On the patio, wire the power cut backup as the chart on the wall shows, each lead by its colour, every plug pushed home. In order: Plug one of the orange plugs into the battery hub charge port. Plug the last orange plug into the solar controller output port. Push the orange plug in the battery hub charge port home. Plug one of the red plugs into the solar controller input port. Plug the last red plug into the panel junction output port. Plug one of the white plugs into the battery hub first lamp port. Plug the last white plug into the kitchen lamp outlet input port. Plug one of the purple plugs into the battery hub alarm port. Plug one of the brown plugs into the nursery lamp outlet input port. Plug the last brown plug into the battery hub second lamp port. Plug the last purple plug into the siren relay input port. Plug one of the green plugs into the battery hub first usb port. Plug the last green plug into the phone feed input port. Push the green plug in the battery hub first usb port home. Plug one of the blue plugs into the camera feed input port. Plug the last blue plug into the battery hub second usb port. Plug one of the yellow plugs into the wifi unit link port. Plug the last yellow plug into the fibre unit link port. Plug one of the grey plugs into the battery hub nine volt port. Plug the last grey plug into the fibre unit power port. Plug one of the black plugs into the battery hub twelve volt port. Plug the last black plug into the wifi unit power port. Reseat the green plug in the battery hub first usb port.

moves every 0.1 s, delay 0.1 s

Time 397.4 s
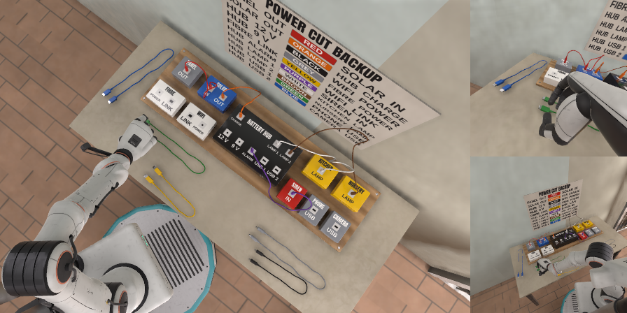C581 R399809326474593527560494579010t524544654i525589657m509561605r486557593l470555585e401666225

R503512505
R504512505
R504512505
R504511505
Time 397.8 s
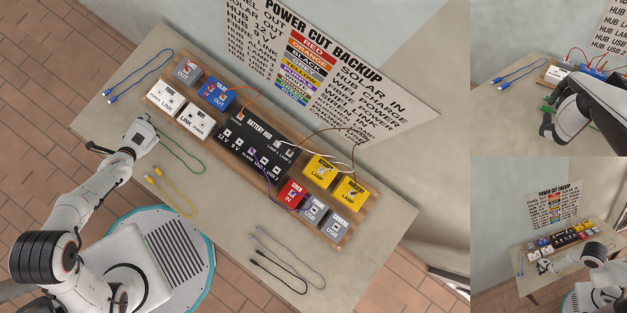C581 R401813329474593527560494580010t524544654i525589657m509561605r486557593l470555585e401669230

R503511505
R502509504501499500500
R501507503
R501505502
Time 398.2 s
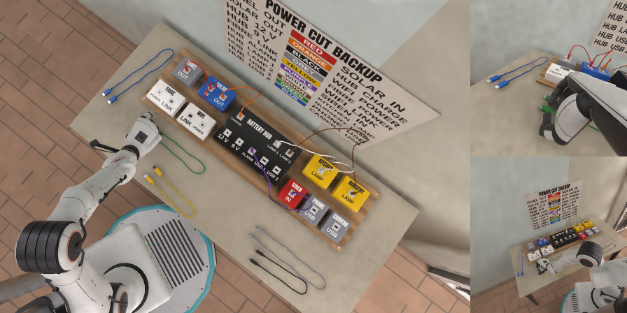C581 R402817331474593527559493581010t524544654i525589657m509561605r486557593l470555585e402672235

R501503501
hold
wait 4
R500502499i499500500
R500503499
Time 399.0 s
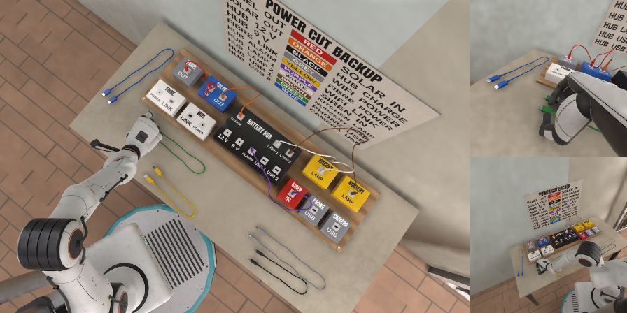C581 R402818332474593527559493581010t524544654i525589657m509561605r486557593l470555585e402673236

hold
R500503499
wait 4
R500502499
hold
hold
Rt500503500i500497501
Rt500505500i500496500
Ri500495500
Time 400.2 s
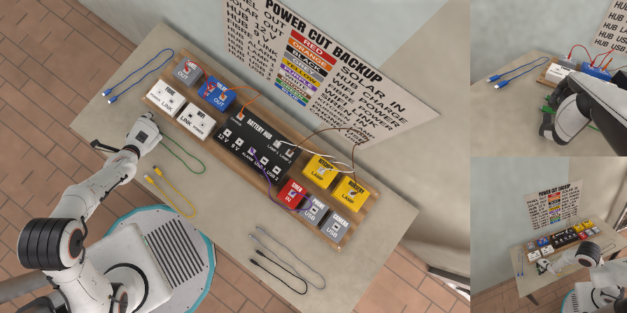C581 R402818332474593527559493580009t524545654i525588656m509561605r486557593l470555585e402673236

Rt500503500i500495500
Rt500502500i500495500
Rt500503500i500495500
Rt500503500i500499500
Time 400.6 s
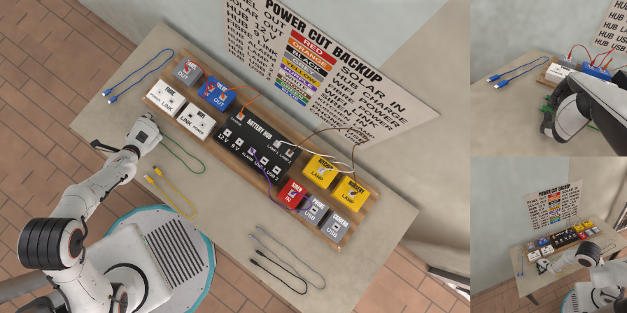C581 R402818331474593527559493580002t524549655i525583657m509561605r486557593l470555585e402673236

Rt500500499i500498499m500501500l500500499
R500502500t501502498i501496497m500501497r500501497l500500497
Ri501496498m500500495r500500496l501500496
R500502499t501503499i501496499m500500495r500500496l501501496
Rt500504499i500496499m500500495r500500496l501501496
Rt500505498i500495498m500500496r500500496l500501497
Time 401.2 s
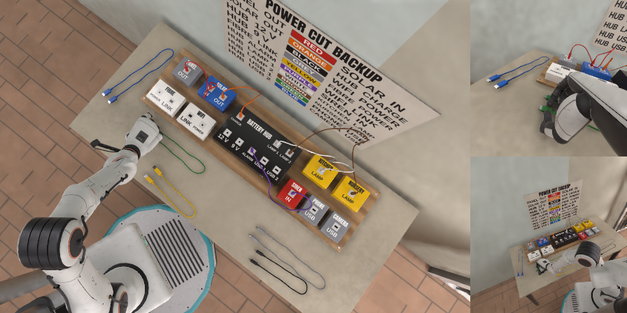C581 R402818332474593527559493580001t525550654i526581656m509562600r486557590l470556581e402673236

Rm500500496r500501496l500501497
Rt501506498i501494498m500500496r500501496l500501497
Ri501494497m500500496r500501496l500501497
R500503499t501507497m500501496r500501497l500501497
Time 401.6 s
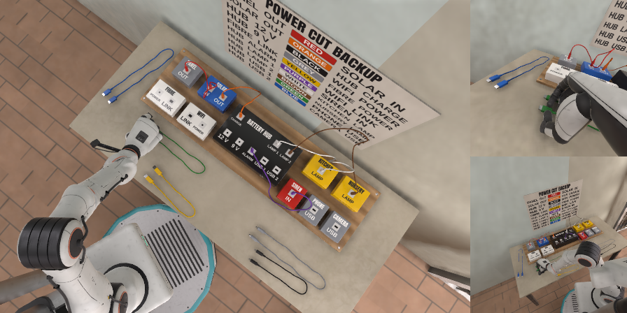C581 R402818332474593527559493580001t524550654i526581657m509562595r486558585l470557577e402673236

hold
R500502499m500501497r499502498l500501498
hold
hold
Rt501506498m500501499r500502498
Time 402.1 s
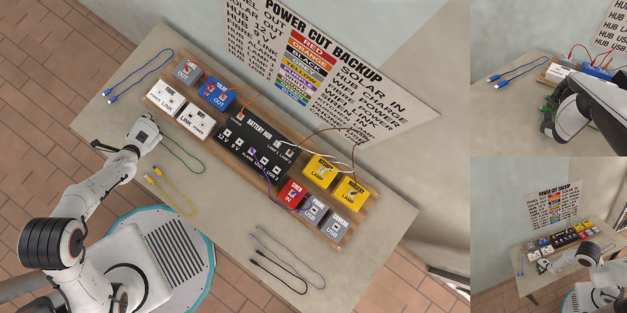C581 R402818332474593527559493581001t524550654i526581656m509563589r485560580l469559573e402673236

Rt501507497
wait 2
R500499499i501493497
R500498499t501508497i501492497
R500495500t501507497i501493497
R500493499t501505498i501496498
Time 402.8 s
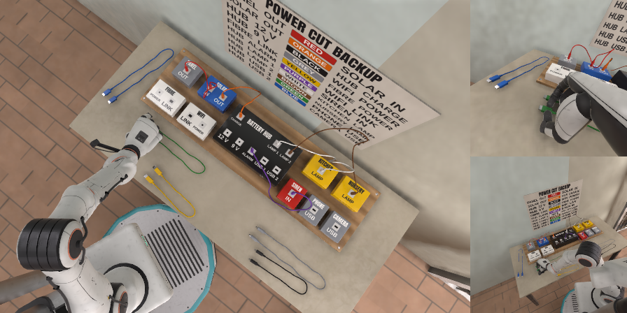C581 R402818331474593527559493580002t524550654i526581657m509564589r486561579l469559572e402672236

R500490499t501504498i501497498m500500501r500499500
R500489499m500499502r500499501l501500501
R500488500
R501488500
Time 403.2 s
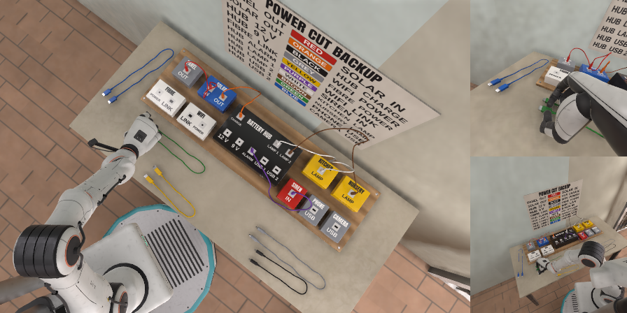C581 R402813331474593527559493580002t525550654i526581657m509564590r486560580l469559573e402670232

R501487500
R500488499
R500489499
R500492499
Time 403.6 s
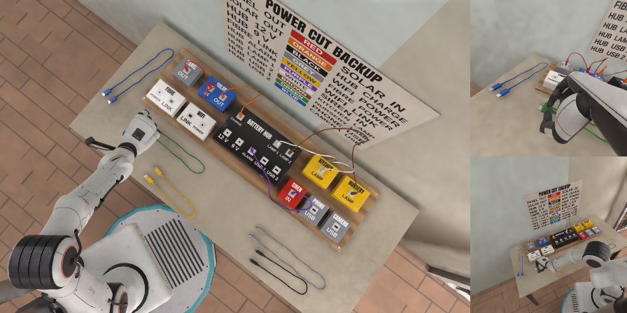C581 R402807331474593527559493580001t525550654i526581657m509563591r486560581l469559573e402667227

hold
hold
hold
hold
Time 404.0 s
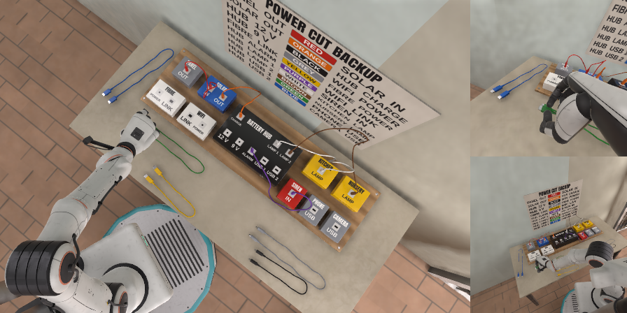C581 R402805331474593527559493580001t525550654i526581657m509563591r486560581l469559573e402666225

R503498500501499498500
R505494501502498497500
R509488502503496495500
R513482502505494492500
R517477503506493490500
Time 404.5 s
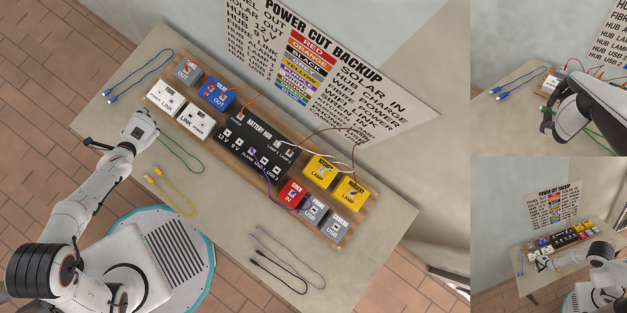C581 R404802332477593529556488582001t525550654i526581657m509563591r486560581l469559573e402665224

R518477504506492489500t500505498i500496498
R520476504507492488500i500495498
R520477501507492488500t501506497m500501499r500501499l500500499
R523480498506493487500t501507497i501494497
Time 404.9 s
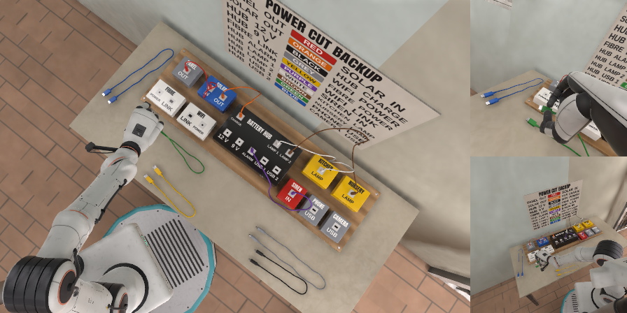C581 R412792334489593536543472586001t525550654i526581657m509563591r486560581l469559573e404663217

R525482495505493487500t501508497i502493497
R527484492505493487500i501492496
R528484491505493487500t500509496m500500499
R528485491504494486500
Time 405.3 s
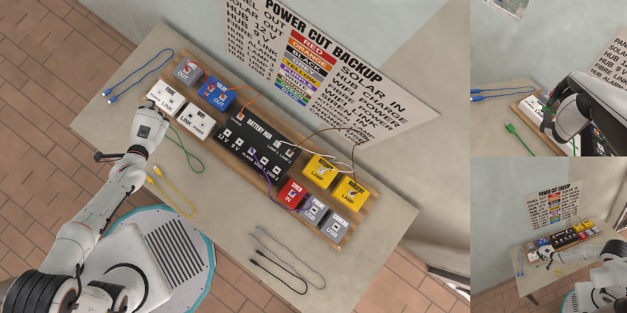C581 R424783333503590543526458587001t525550655i526581657m509564590r486561580l469559572e406660211

R527486492504494486500
R528486493504494486500
R529486493503494486500
R529485492503494486500
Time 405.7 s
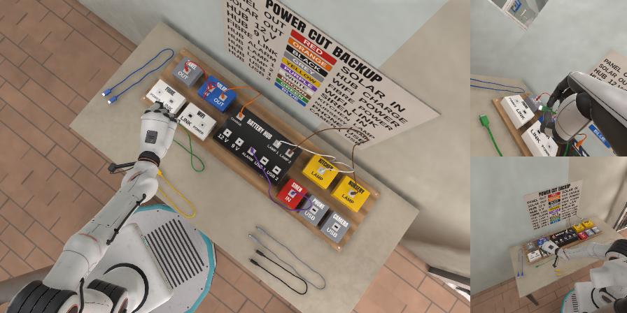C581 R437775330517585549507449586001t524550655i526581657m509564589r486561580l469559572e408659205

R530486491503495486500
R530489490503495486500
R531490490502495487500
R533492487501496487500
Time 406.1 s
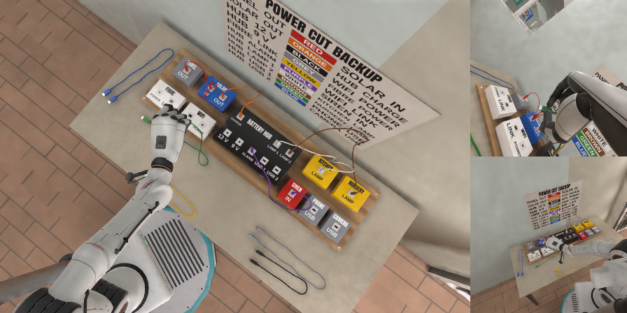C581 R450769326530578555488446583001t524550655i526581657m509564589r486561580l469559572e409659202

R532495486500496487500
R531497486500496488500
R531498486500496489500
R531498485499496489500
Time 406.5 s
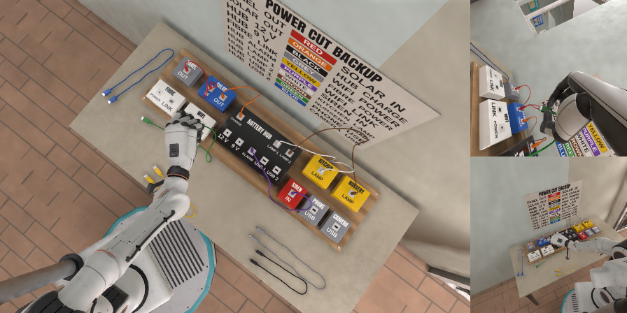C581 R464765321540570559472449581001t524550655i526581657m509564589r486561580l469559572e412659200

R532498484499496488500
R534497483499496487500
R534497484499496487500
R533498486498495488500
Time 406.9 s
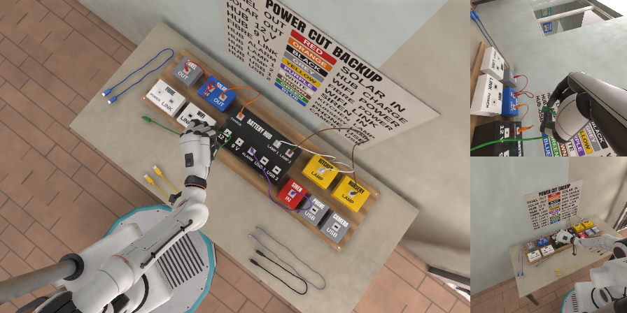C581 R479763314548562561457456579001t524550655i526581657m509564589r486561580l469559572e416659200

R533500486498494488500
R533503486497494488500
R533506486497493488500
R534508486496492488500
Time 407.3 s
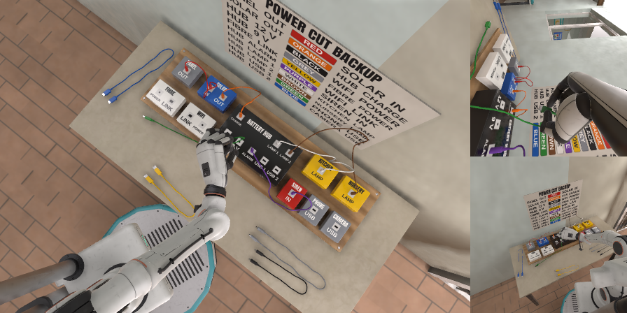C581 R493762308554555565443467575001t524550655i526581657m509564589r486561580l469559572e423661201

R534509486496492488500
R533509486496492489500
R532509486496491489500
R530510487496491489500
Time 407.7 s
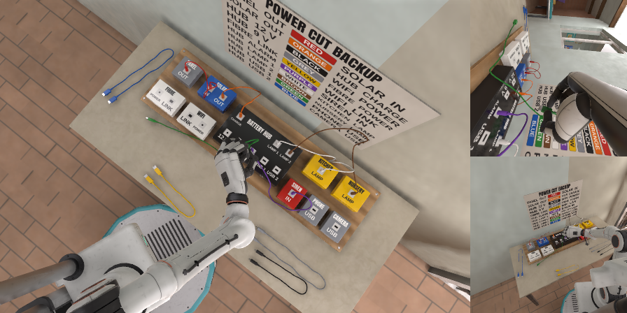C581 R508765303554548569429483568001t524550655i526581657m509564589r486561580l469559572e434665202

R527512488496492490500
R522518490497494492500
R516524493498496495500
R509528496
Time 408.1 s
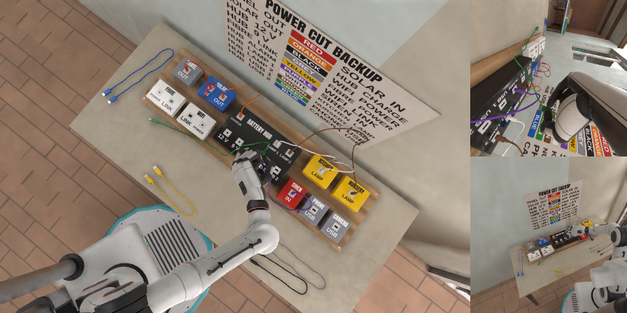C581 R520770298552544574419497558001t524550655i526581657m509564589r486561580l469559572e444670203

R505527497t501506497i501494497r499500499
R502522498t501507497i501493496
R501515499t501504498i501495498
R500507499m500500501
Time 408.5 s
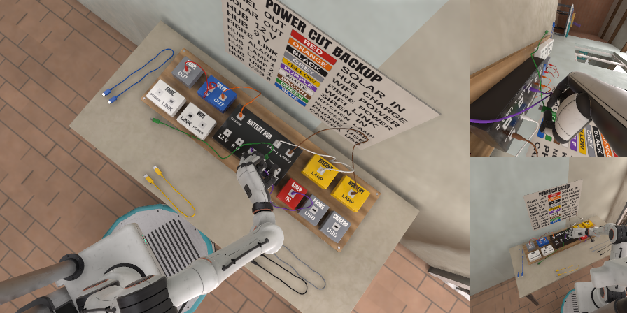C581 R523781296551543574418499557001t524550655i526581657m509564589r485561579l469559572e452675205

Rr500500501l501500501
R500501500500500499500m500499502
Rr500500501
hold
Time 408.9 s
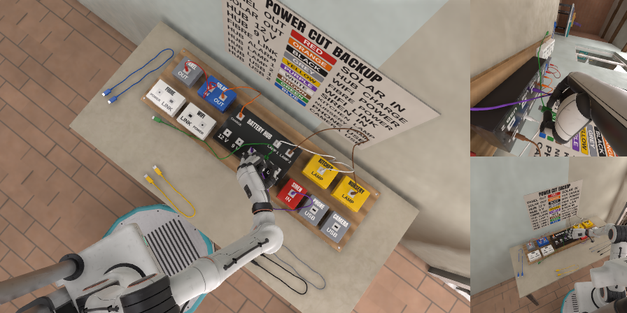C581 R523782296551543574418499557001t525550655i526581657m509564590r485561580l469559573e453676206

hold
hold
R499501499
hold
R499501500
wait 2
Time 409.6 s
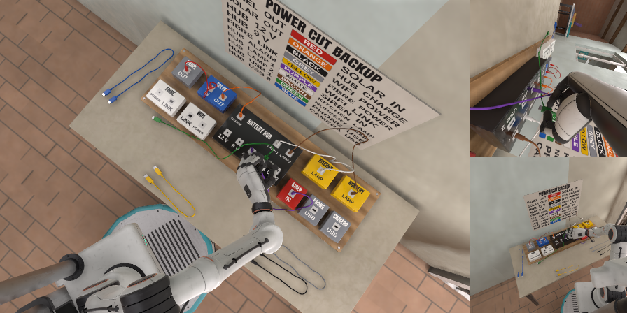C581 R523782296551543574418500557001t525550655i526581657m509563591r485561581l469559573e453676206

hold
R500502499
R500504499
R500507499
R500509498500500499500
R500511498501500498500
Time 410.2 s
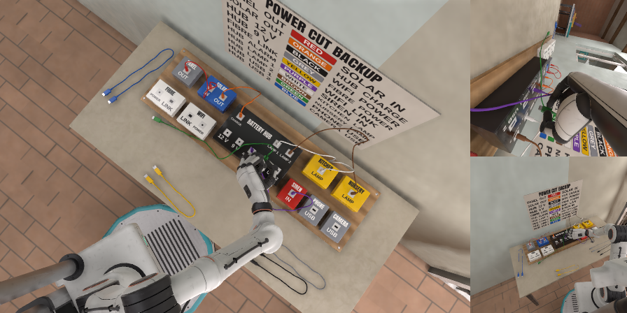C581 R523783296551543574418500557001t525550655i526581657m509563591r485561581l469559573e453676206

R500513498501499498500
R500514498501499498500
R500513499
R499512499500500498500
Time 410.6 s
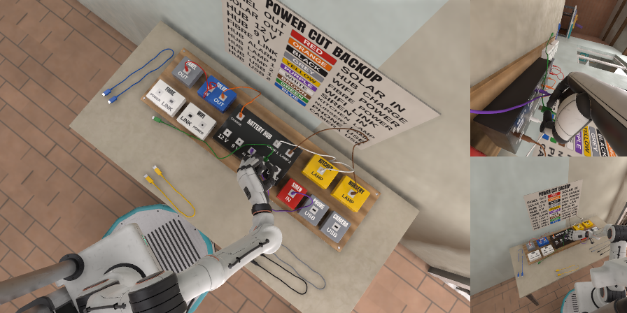C581 R523788296552541575417501556001t525550655i526581657m509563591r485561581l469559573e456679207

R500510500
R500507500500500499500l501500501
R500505500
hold
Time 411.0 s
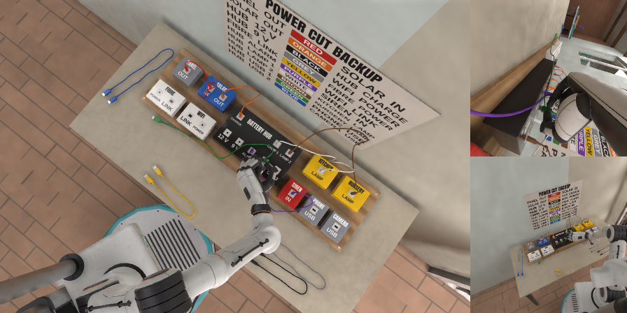C581 R524792296552539575417502556001t525550655i526581657m509563591r485561581l469559573e458681207

Rm500500501r500499500
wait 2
R499501500
R498502501
hold
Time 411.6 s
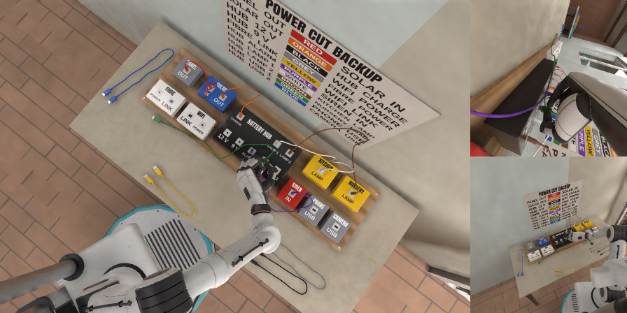C581 R523792296552539575417503556001t525550655i526581657m509563592r486560581l469559574e458681207

R498502500
R498502500
R499502500
hold
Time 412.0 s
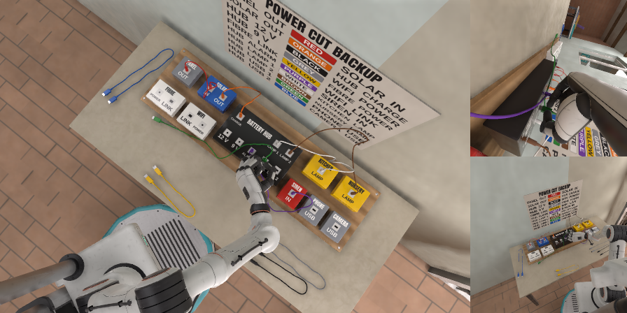C581 R523793296552539575417503556001t525550655i526581657m509563592r486560581l469559574e458681208

R500502499
R500503499
hold
R499503500
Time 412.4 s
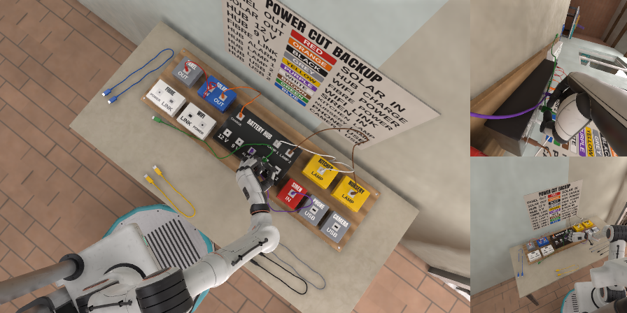C581 R523793296553539575417503556001t524550655i526581657m509563592r486560581l469559574e459681208

Rt501506498i501494497m500500499r500501499l500500499
Rm500501498
R500503500t501508497i501493497r500501498
Rt501509496i501492496
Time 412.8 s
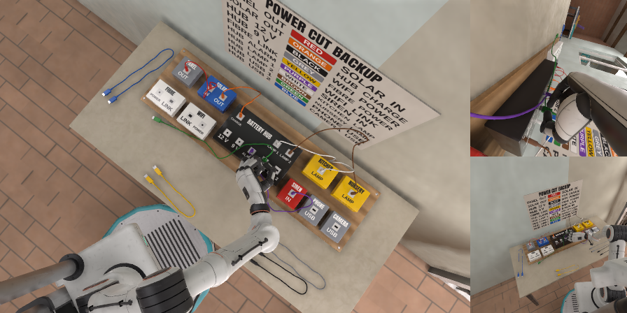C581 R523793296553539575417503556001t524549655i526580657m509564590r486561580l469559573e459682208

R499500500i502491496
R499500499t502510496
Rm500500499
hold
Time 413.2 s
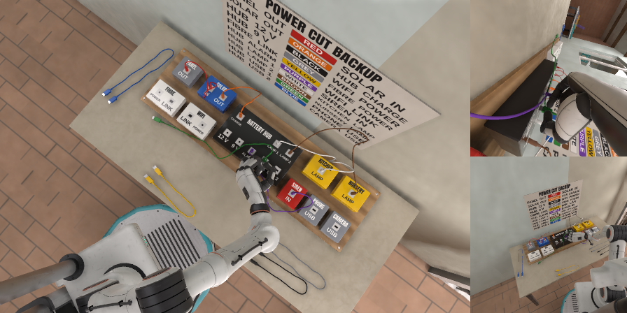C581 R523793296552540575417503556001t524550655i526580657m509564590r486561580l469559573e459681208

hold
hold
Rt501508497i500493497l501501499
R500501500t501505498i500495498
R500500501m500500501r500500501l501500501
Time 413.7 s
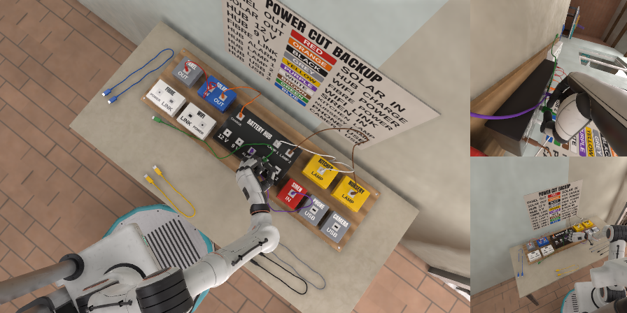C581 R523793296552539575417503556001t524550656i526580657m509564589r486561579l469560572e459681208

Rt501506497m500499502
R500501501
R500502500
hold
